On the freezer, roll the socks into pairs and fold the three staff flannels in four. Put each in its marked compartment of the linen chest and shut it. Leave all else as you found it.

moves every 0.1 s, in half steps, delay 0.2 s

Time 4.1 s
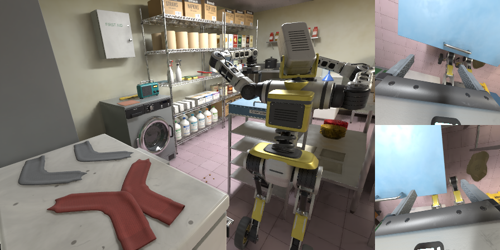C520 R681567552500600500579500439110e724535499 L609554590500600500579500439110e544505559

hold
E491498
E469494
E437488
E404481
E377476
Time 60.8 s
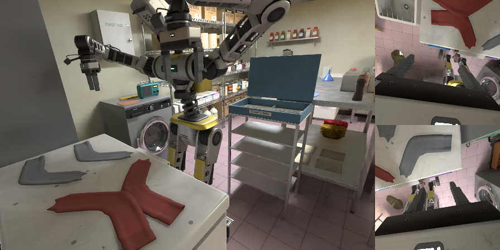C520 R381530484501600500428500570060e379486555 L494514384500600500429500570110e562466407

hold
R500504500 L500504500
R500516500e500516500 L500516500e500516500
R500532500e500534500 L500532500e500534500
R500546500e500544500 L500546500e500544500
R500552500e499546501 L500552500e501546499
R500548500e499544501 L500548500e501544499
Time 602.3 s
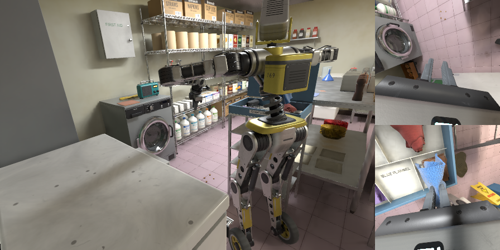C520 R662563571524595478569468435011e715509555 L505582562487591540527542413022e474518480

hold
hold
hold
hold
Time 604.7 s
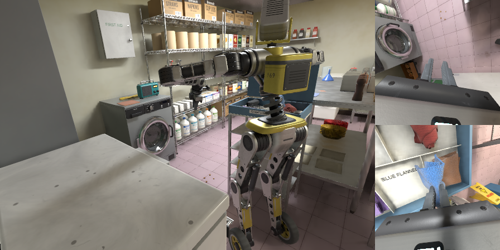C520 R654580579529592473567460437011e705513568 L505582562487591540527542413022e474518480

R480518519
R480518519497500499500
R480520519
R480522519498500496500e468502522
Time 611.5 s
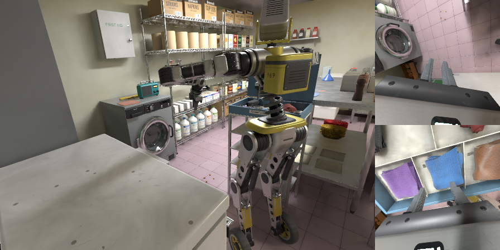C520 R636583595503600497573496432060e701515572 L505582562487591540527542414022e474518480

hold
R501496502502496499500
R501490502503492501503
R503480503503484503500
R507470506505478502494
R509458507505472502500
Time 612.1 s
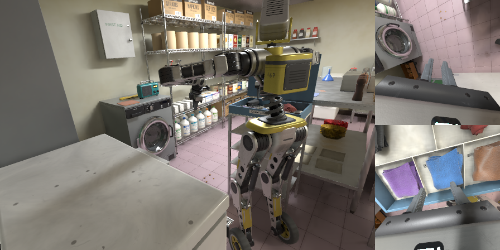C520 R636582595503600498575497434063e701514572 L505582562487591540527542413022e474518480

R510452509505468502500
R513448512507466501500
R514448514505466502500
R515446516505466502500
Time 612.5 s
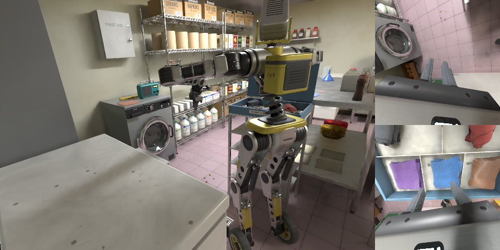C520 R637573597501600502587501450063e704511569 L505582562487591540527542413022e474518480

R515446516506466504494
R518442517507468501500
R518438518507468501494
R522436521504466500500
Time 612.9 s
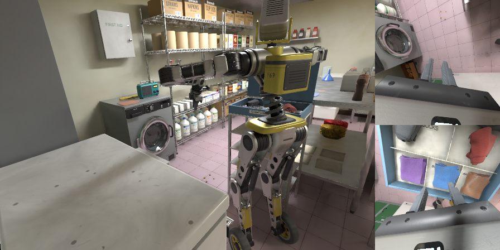C520 R641561600497600507596505474051e708509565 L505582562487591540527542413022e474518480

R524436523504466500495
R527434524507466501500
R529430525507466501497e508482488
R530430527506466500500
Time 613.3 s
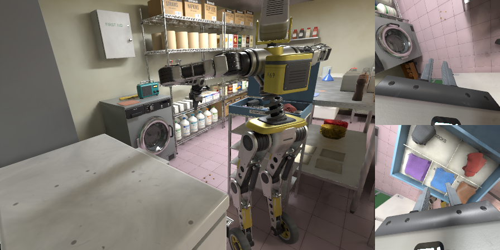C520 R645548604494599510600506499040e710506563 L505582562487591540527542413022e474518480

R529432529504466500497
R531436528504466500500
R533440528507466501497
R533440528507466501500
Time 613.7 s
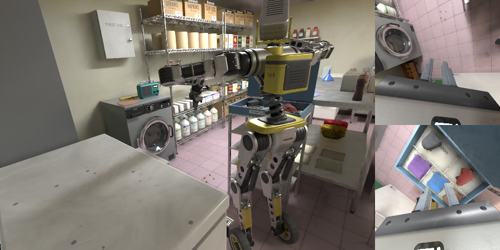C520 R652532610490599513597507525034e711503561 L505582562487591540527542414022e474518480

R533438528506466500497
R535436529506466500500
R538438530506466500497
R541446531507466501500
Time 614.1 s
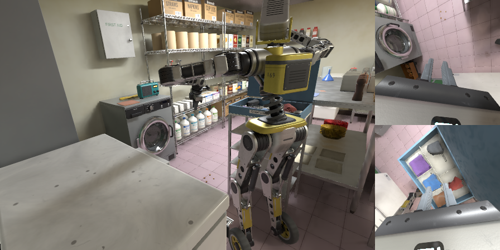C520 R659519616486598514587506549028e710500562 L506582562487591540527542413022e474518480

R542454535507468501500
R546466538506472500500e485478510
R549476541504478498500e484478509
R549484541504484498500
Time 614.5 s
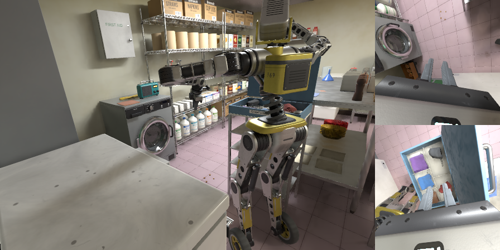C520 R668507623481597514572504569025e707497565 L506582562487591540527542414022e474518480

R543490537504488498503
R533494528502494499500
R521496520502496499500
R508500510502498499496
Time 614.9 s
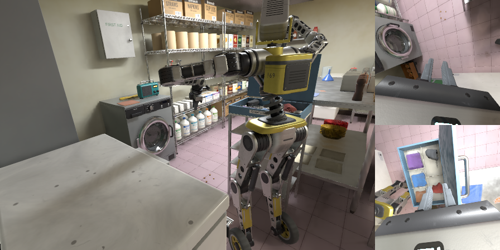C520 R678503631479597514562502579026e703493567 L506582562487591540527542414022e474519480

hold
hold
hold
hold
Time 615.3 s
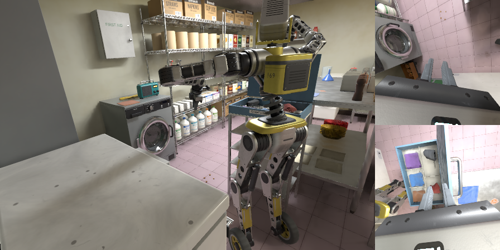C520 R681502633479597514560502580024e702492568 L505582562487591540527542413022e474519480

hold
R507500506
R514500514
R525498524
R532500530
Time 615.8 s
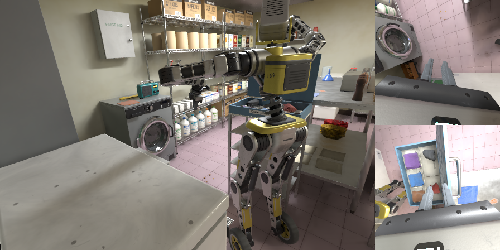C520 R682502634479597514561502580024e701492568 L505582562487591540527542413022e474519480

R532502530
R529504529500502500500
R525512529
R520520528
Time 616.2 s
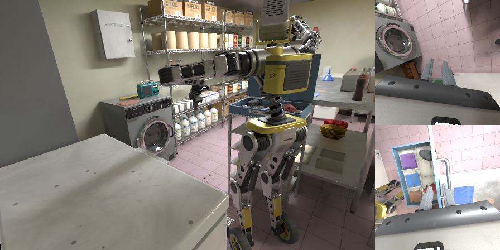C520 R688503640479597514561502580024e696489571 L505582562487591540527542413022e474519480

R515522522
R510516513
R507508506
hold
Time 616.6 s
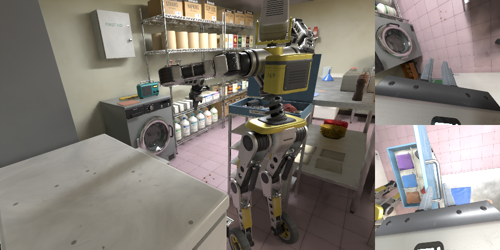C520 R692506645479597514561502579024e690486575 L505582562487591540527542413022e474519480

hold
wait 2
R498506501
R497512503500500500503
R495522504
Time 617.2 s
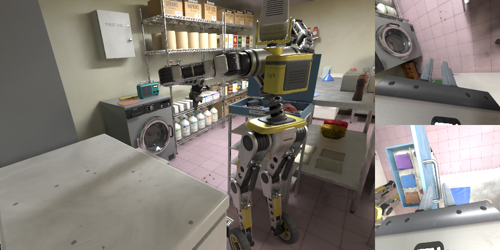C520 R693507646479597514561502579024e689486575 L505582562487591540527542413022e474519480

R495528504500500500496
R496532506
R494532507500498500500
R493532505
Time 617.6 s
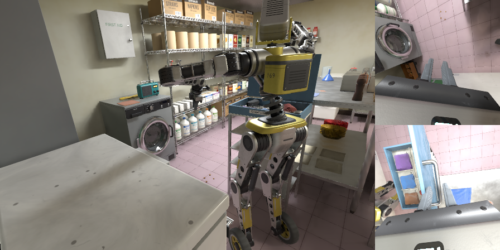C520 R692511647479597514561502579024e692490575 L505582562487591540527542413022e474519480

R495532504
R497524503
R497516503
hold
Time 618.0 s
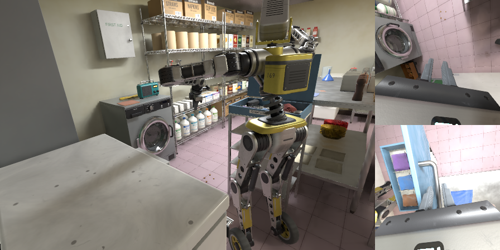C520 R691518648479597514560502580023e694494575 L505582562487591540527542413022e474519480

hold
R500500500
hold
R500500500500500500477
hold
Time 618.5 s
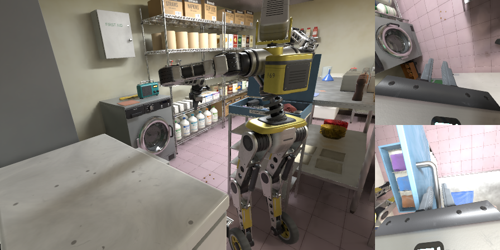C520 R690520648479597514560502580023e695495575 L505582562487591540527542413022e474519480

hold
hold
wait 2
Re502490495
Re503482492
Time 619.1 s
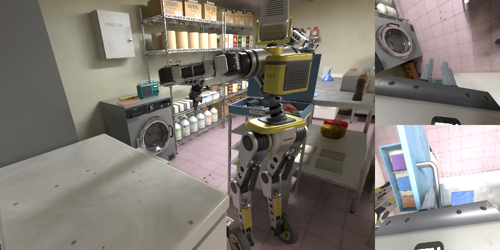C520 R690521648479597514561502579014e695496575 L505582562487591540527542414022e474519480

hold
Re500482496
Re500476494
hold
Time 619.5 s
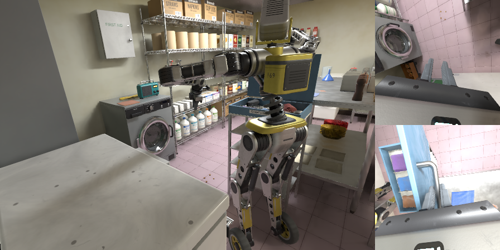C520 R690521648479597514561502579014e696493574 L505582562487591540527542414022e474518480

Re498482494
Re498476494
hold
Re494480496
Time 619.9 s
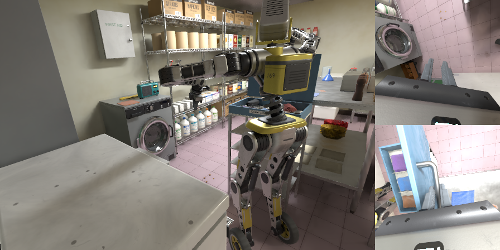C520 R690521648479597514561502579014e696490572 L505582562487591540527542413022e474519480

hold
Re490480497
hold
hold
